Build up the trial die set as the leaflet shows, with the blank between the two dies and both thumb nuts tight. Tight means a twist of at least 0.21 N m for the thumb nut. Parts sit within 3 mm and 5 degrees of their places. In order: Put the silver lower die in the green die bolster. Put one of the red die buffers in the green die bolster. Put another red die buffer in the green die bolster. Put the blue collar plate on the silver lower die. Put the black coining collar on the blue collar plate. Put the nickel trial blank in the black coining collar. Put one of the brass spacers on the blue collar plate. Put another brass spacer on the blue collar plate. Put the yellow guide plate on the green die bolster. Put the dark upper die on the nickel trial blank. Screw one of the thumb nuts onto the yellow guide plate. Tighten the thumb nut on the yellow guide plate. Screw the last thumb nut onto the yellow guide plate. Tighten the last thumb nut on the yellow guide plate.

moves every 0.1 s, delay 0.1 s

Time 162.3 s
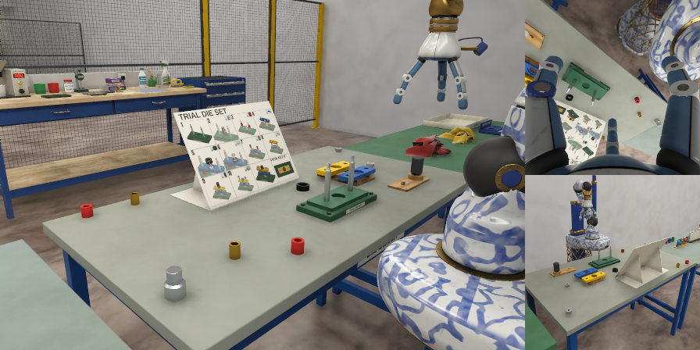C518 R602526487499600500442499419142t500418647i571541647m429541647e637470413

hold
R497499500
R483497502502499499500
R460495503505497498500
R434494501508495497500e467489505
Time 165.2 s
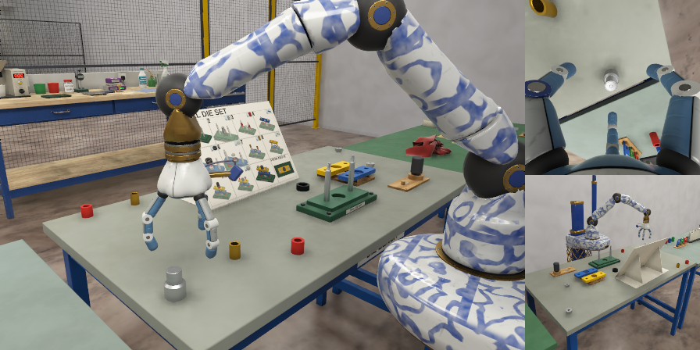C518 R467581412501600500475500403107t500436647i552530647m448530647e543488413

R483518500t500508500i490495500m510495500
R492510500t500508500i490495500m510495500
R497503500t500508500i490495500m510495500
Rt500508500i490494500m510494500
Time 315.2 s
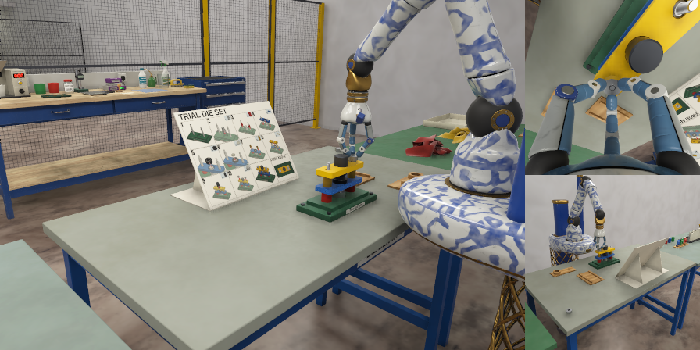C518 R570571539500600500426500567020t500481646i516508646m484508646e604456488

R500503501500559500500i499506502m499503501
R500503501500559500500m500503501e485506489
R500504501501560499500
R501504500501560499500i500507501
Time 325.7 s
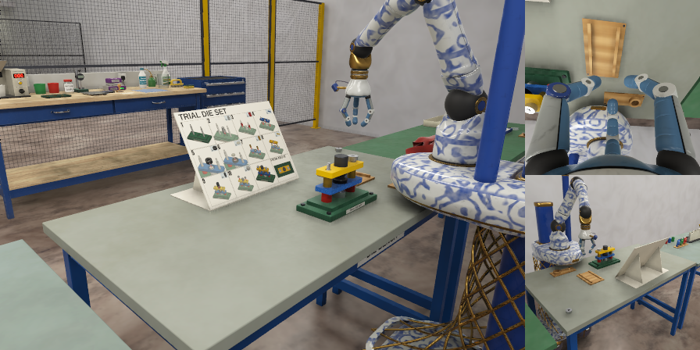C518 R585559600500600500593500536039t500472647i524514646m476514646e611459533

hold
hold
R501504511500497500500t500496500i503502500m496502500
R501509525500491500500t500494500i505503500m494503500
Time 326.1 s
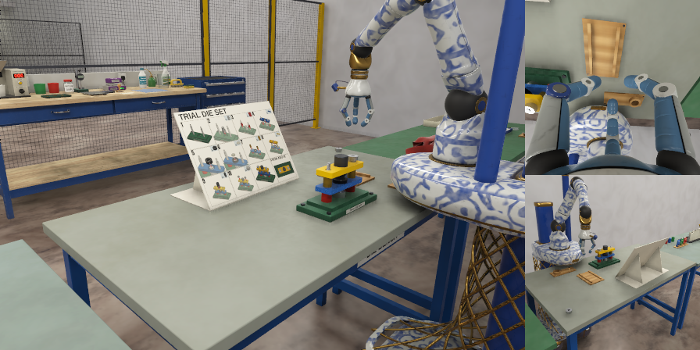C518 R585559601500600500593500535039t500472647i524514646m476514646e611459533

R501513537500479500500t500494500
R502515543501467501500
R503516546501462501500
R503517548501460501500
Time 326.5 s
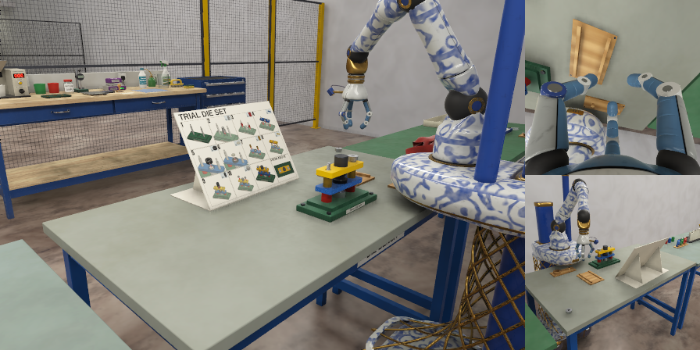C518 R585565615500600500578500562051t500466647i529517646m471517646e605463546

R503517548501460501500
R503517548501460500500
R503517547502460500500e495521540
R502518547502460501500
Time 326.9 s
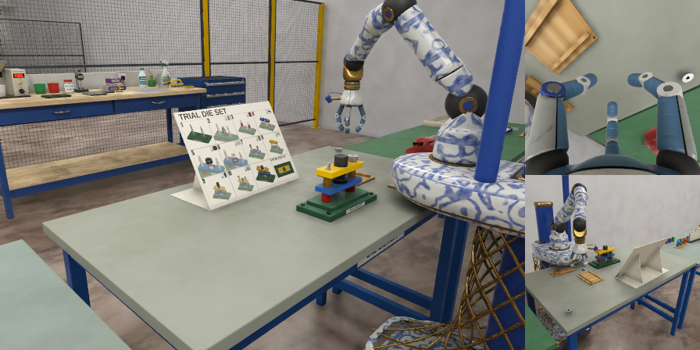C518 R587572636500600501529499596052t500466647i529517646m470517646e601471566

R502517547502460501500
R503517548502460500500
R503518548502461500500
R502518548502461500500
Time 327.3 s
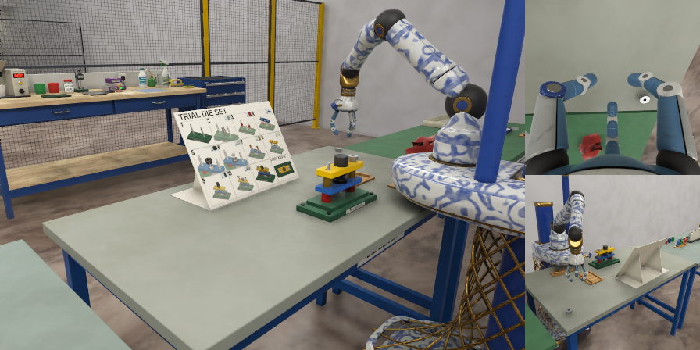C518 R588580657500600502469498595052t500466647i529517646m470517646e602481584

R502518547502460500500
R502519547502460500500
R503521546502461500500
R503522544503464500500
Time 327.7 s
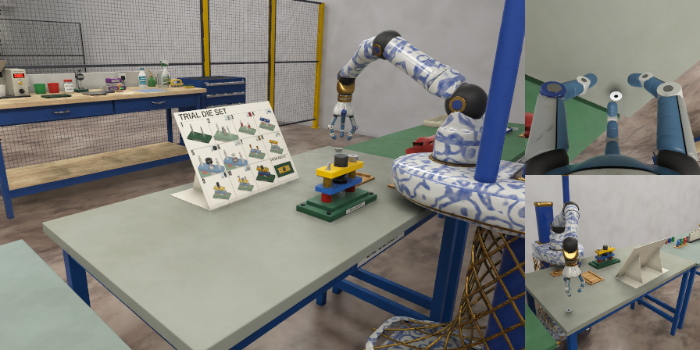C518 R589589677499600503421497561052t500466647i529517646m470517646e608497602

R502520534503476500500
R500516521502489500500
R499509510501496500500
R500503504
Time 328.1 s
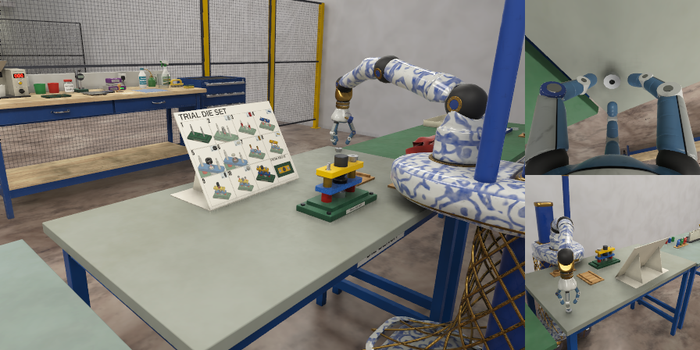C518 R590597692498600504404497528052t500466647i529517646m470517646e614516613

R500500501
hold
hold
R500502500500502500500
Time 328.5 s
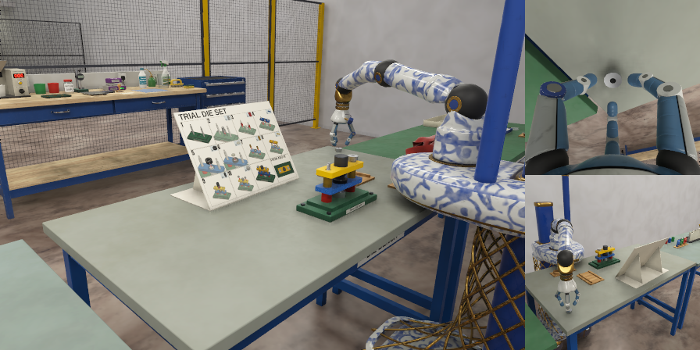C518 R590598693498600504404497527052t500466647i529517646m470517646e614518614

R500505500500505500500
R500511500500507501500
R500514499500507501500
R500514499500504500500
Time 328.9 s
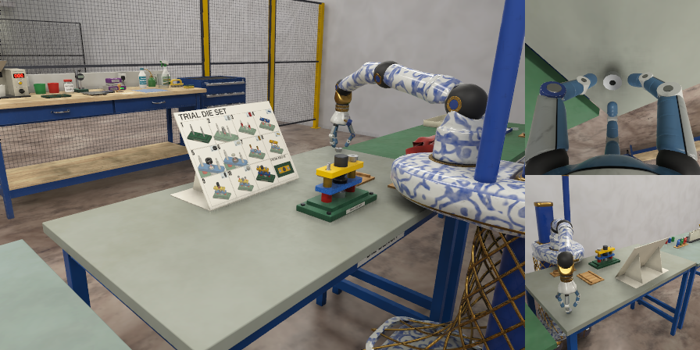C518 R589601693498600504406497533052t500466647i529517646m470517646e614520614

R500512500
R500507500
R500502500
hold
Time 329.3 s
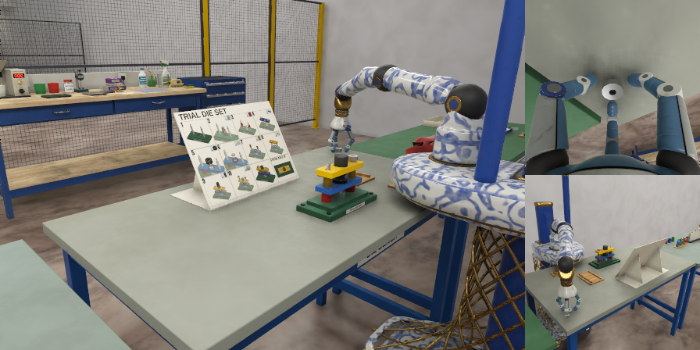C518 R590606693498600504407497536052t500466647i529517646m470517646e614522615

Rt500503500i498499500m502499500
Rt500509500i493496500m507496500
Rt500512500i490494500m510494500
Rt500512500i490494500m510494500
Rt500505500i494497500m509495500
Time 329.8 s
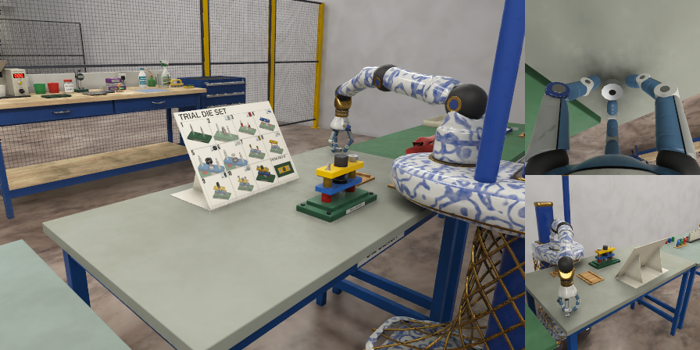C518 R589606693498600504407497536035t500475647i523513647m477513647e614522615

Rt500499500i496498500m505498500
Rt500502499i498499499m501500499
Rt500507497i492495496m507496496
Rt500513495i486492493m513493493
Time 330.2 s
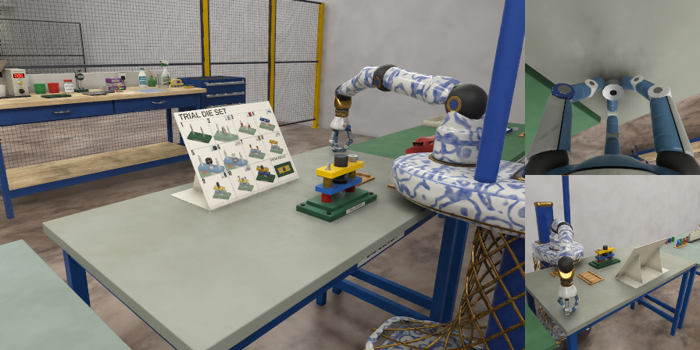C518 R589606693498600504407497536028t500478647i519511647m481511647e614522615

Rt500512495i485492493m514492493
Rt500509497i488493495m511494495
R500498499
R498490494
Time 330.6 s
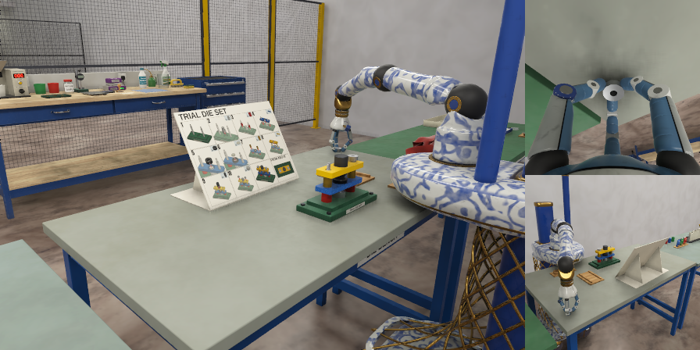C518 R589606693498600504407497536025t500480646i518511646m482510646e614522615

R496481486500499500500
R493478471500493500500t500509496i488493494m512494495e485453478
R490479457500486499500t500511495i486492493m514493494
R488481450499481499500t500512495i484491492m515492493
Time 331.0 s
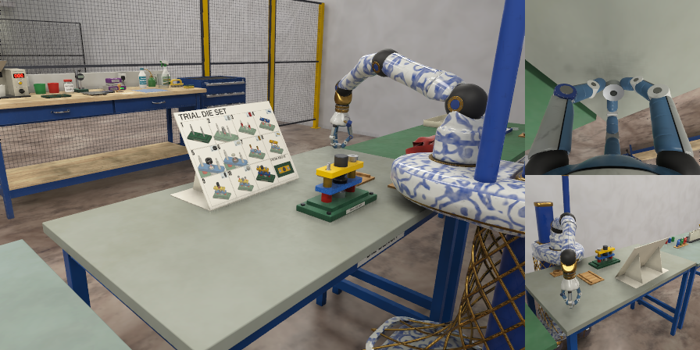C518 R587598684497600505405496530025t500480646i518511646m482510646e610509609

R488482449499478498500t500512494i484491491m516492492
R488483449499477498500
R487484448498477499500
R487485449498477499500
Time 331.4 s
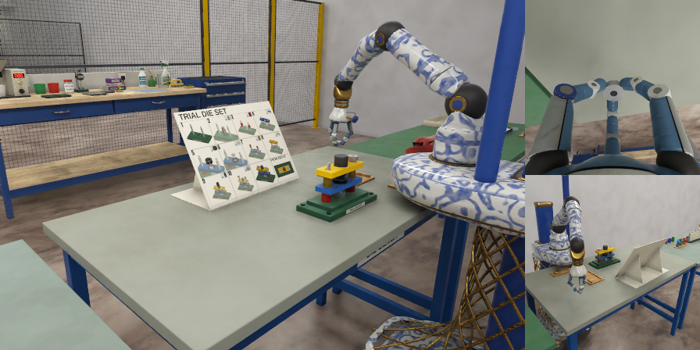C518 R582591661498600504400498497025t500481646i518511646m482510646e607488595

R488485449498476498500
R488485449499476498500
R487486449499477499500
R488486449498477499500e505479471
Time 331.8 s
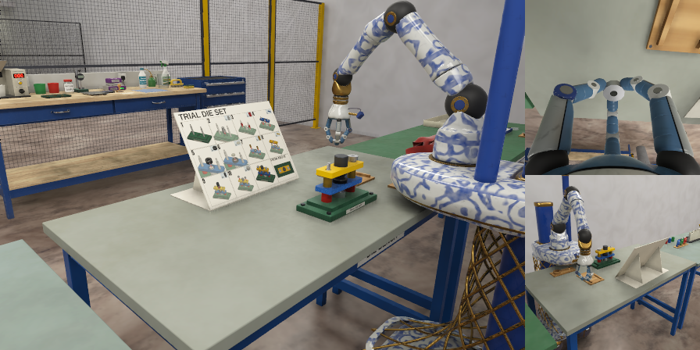C518 R577585639498600503407499463025t500481646i518511646m482510646e609474582

R488486449498477499500
R487486449499477499500
R488486450499477499500
R488486450498477499500
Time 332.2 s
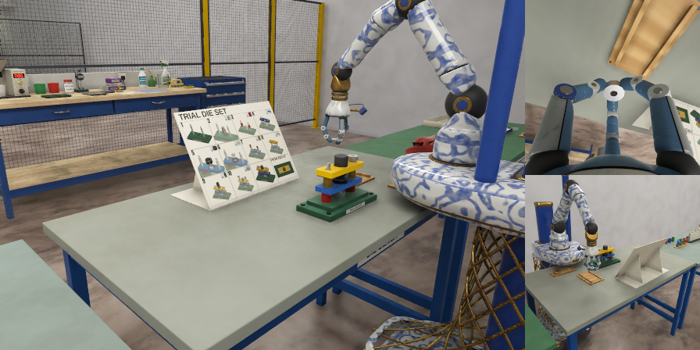C518 R571579616498600502426500433025t500481646i518511646m482510646e612465569

R488487449498477500500
R488487449498477500500
R487487449499477500500i483492492m517493492
R487488449499477500500
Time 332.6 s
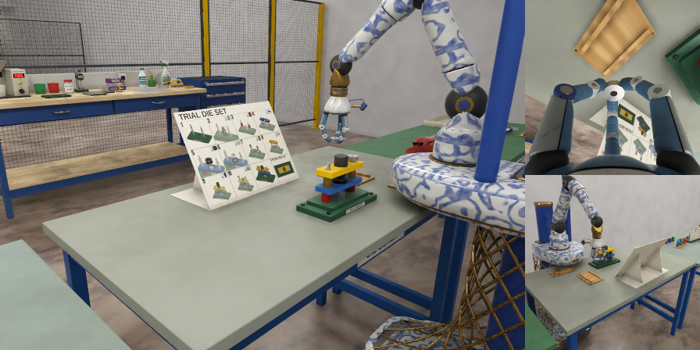C518 R566573594498600500453499412025t500481646i518511646m482510646e618459559

R488488449498477500500
R488488449498477500500
R488488450499477500500
R487489449499477500500
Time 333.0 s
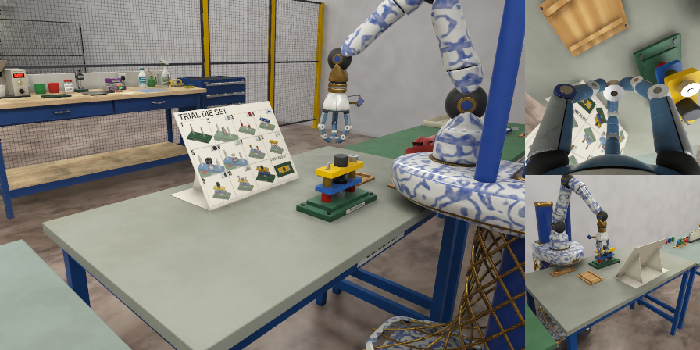C518 R561568571499600498487498401025t500481646i518511646m482511646e622456551

R487490449498478500500
R487490449498478501500
R488491449499477501500
R488493449499477501500
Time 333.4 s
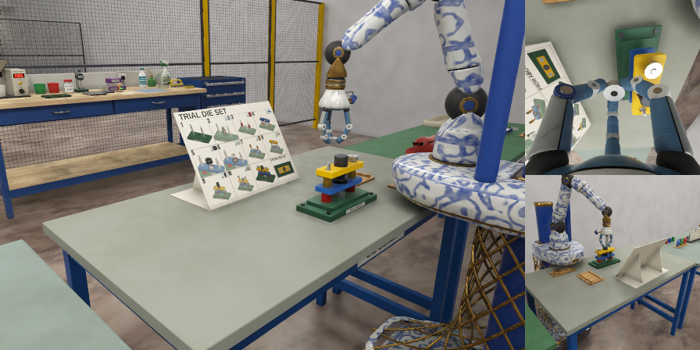C518 R555563548499600497521497402025t500481646i518511646m482511646e623455546

R487495448498478501500
R488500449498479501500
R489505452499482501500e484506489
R492511465499489501500
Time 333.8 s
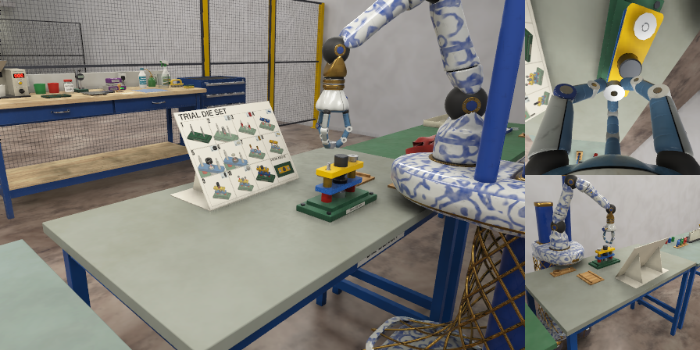C518 R549563523499600496555497417025t500481646i518511646m482511646e617457540

R495515480t500511496i482492491
R498510493
hold
R500500500
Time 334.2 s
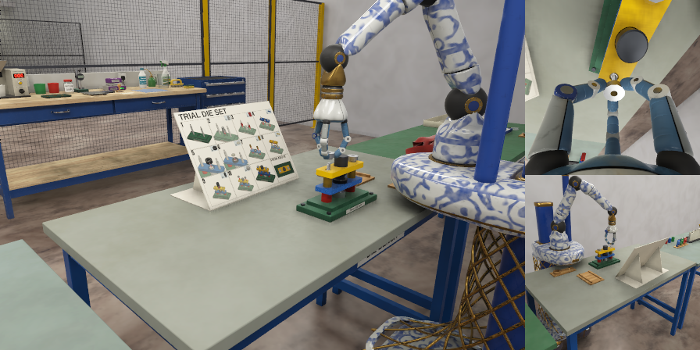C518 R548567517499600495558497418025t500481646i518511646m482511646e613458539

hold
hold
R501504500
R501508500
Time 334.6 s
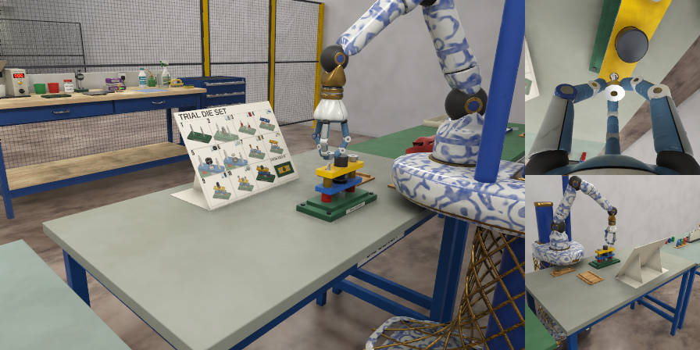C518 R548568517499600495557497418025t500481646i518511646m482511646e613459539

R500509500
R501509501
R501509500
R500508500t500511495i482493491m517493492
